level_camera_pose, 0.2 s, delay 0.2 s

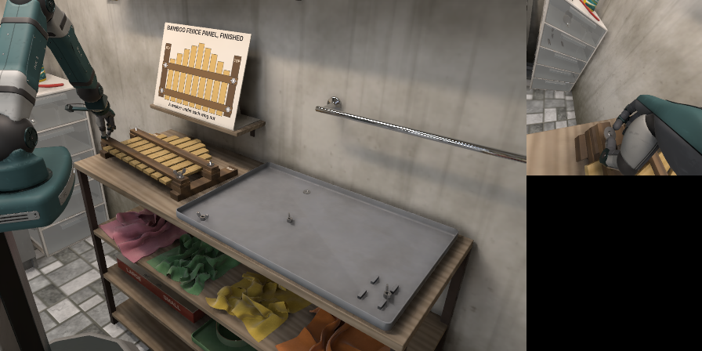R -566 577 1426, 0 100 0, 3 0 100, 8, tips 18 30 106, 18 62 108, 6 44 67. Base. Camera 650, 0 46 89, 100 0 0
R358644606500600500503500600008t500500500i500500500m500500500 B500500500

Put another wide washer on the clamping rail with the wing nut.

R358646606500600500503500600007
